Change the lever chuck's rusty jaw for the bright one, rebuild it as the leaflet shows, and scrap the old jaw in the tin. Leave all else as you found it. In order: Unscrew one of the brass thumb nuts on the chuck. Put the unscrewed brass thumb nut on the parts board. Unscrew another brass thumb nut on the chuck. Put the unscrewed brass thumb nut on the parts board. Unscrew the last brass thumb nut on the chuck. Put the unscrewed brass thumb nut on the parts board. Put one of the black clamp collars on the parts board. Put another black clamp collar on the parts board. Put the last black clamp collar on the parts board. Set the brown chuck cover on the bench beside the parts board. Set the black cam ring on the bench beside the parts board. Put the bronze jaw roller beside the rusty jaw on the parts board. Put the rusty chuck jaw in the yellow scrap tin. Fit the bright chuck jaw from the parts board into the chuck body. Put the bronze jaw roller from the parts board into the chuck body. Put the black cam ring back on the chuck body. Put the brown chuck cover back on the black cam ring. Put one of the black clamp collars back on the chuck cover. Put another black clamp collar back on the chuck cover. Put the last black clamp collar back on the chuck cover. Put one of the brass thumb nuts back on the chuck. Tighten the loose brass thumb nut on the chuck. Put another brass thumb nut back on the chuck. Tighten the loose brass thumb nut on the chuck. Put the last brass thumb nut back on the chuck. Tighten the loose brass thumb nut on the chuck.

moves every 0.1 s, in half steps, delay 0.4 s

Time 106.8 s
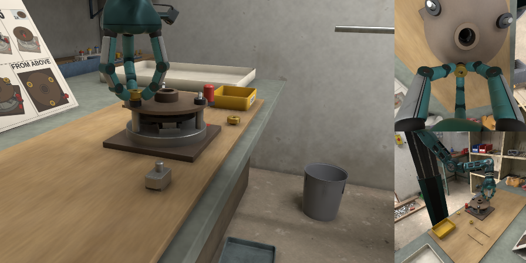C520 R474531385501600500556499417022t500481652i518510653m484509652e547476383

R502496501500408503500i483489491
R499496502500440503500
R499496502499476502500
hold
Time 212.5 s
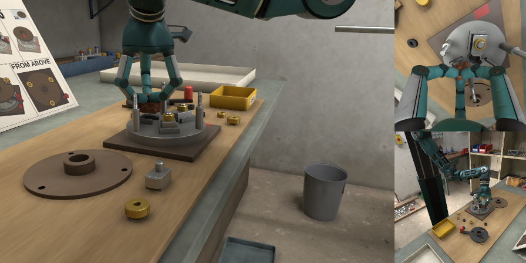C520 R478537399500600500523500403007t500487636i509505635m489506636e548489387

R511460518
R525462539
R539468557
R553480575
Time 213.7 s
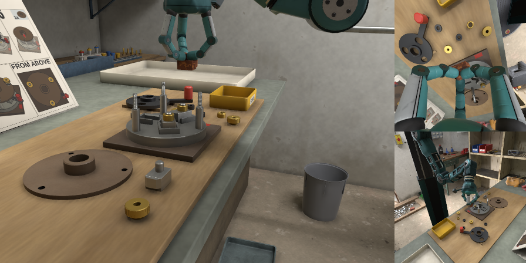C520 R498523428500600500523500403007t500487636i509505636m489506636e560495399

R559512585m511496492
R555518579i495497496m511496492
R550528573m511496492
R541538561m511496492
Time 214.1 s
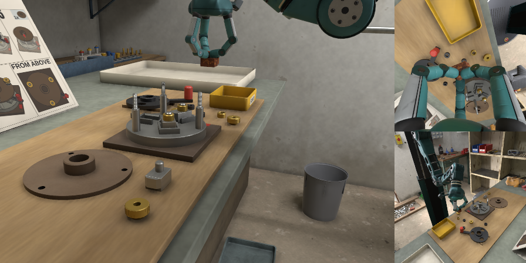C520 R511524447500600500522500403007t500487636i509505636m489506636e567497404

R532542547m511496492
R520544530m511496492
R511540516m511496492
R505532506m511496492
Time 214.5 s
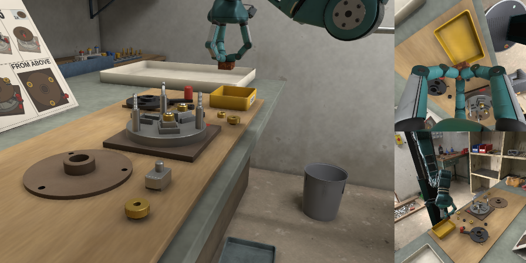C520 R521530462500600500522500403007t500487636i509505636m489506636e572498408

R502522501m511496492
R500512500i495497497m511496492
R500506500m511496492
Rm511496492
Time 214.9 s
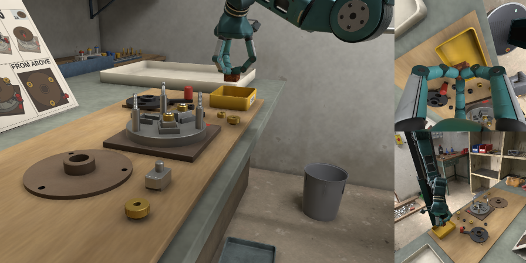C520 R524539466500600500522500403007t500487636i509505636m489506636e575499408

Rm511496492
Rm511496492
Rm511496492
Rm511496492
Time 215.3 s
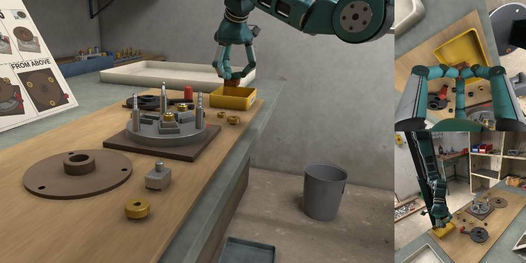C520 R524540466500600500522500403007t500487636i509505636m489506636e576499407

Rm511496492
R500500500m511496492
R501512498m511496492
R501526496500498500500m511496492
R501538496m511496492
R500540497m511496492
R501534498m511497492
R500524500m511497492
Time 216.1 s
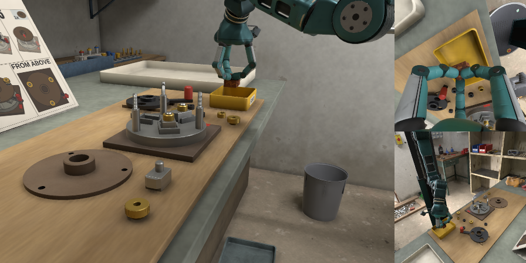C520 R524542466500600500522500403007t500487636i509505636m489506636e576500407

R500512500m511497492
R500504500m511497492
Rm511497492
Rm511497492
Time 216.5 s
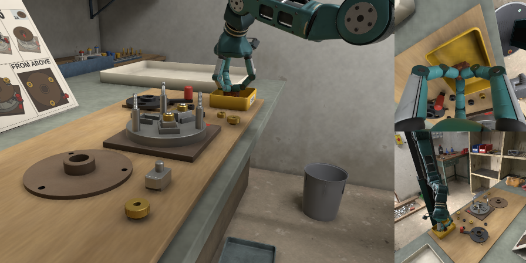C520 R524549466500600500523500403007t500487636i509505636m489506636e577500406

Rt500505497i496497497m509497494
Rt500502499i498499499m503499498
Rt500499500i501500500m499500500
Rt500499500i501501500
Rt500498500i502501500m499501500
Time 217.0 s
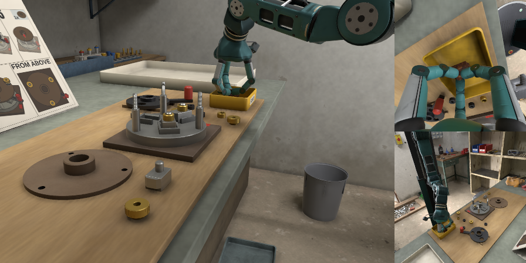C520 R524551466500600500523500403007t500487636i509505636m489506636e578500406

Rt500498499i502501499m498501499
Rt500497499i503502500m497502499
hold
Rt500499500i503502500m499501500
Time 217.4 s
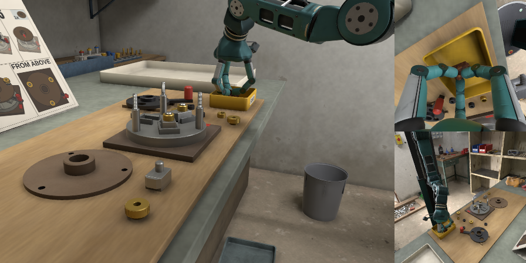C520 R524550466500600500523500403011t500485637i510506636m487507637e578500406

hold
Ri502501500
R502500501
R500498503
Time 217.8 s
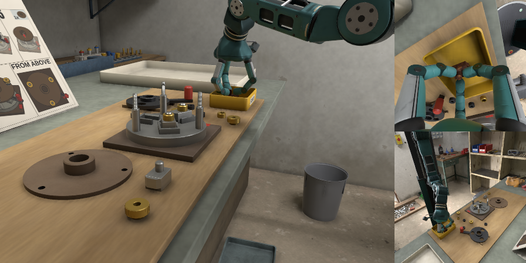C520 R524550466500600500523500403017t500482636i513508636m485509636e578500406

R500492503
R500482500
R500474500
R498468499
R498462496
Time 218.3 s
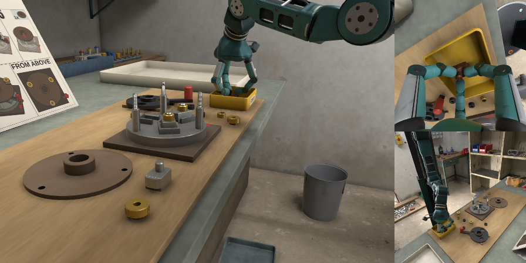C520 R524550466500600500523500403018t500483636i515509636m485509636e577500406

R496454489
R492446474500502500500
R484444455500504500500
R478452430498506499500
